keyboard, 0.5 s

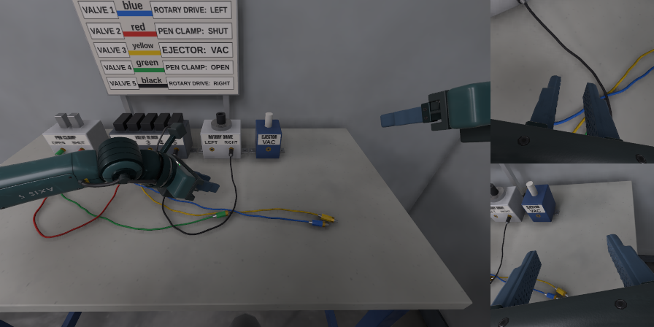R 271 167 337, -22 57 79, 96 -1 27, 75. L -86 365 389, 56 68 47, 65 -1 -76, 27. Base. Head 0 38. Camera 1283, 0 62 79, 100 0 0

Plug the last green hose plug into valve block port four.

L> a21 f12 s51 i3 e17 l4
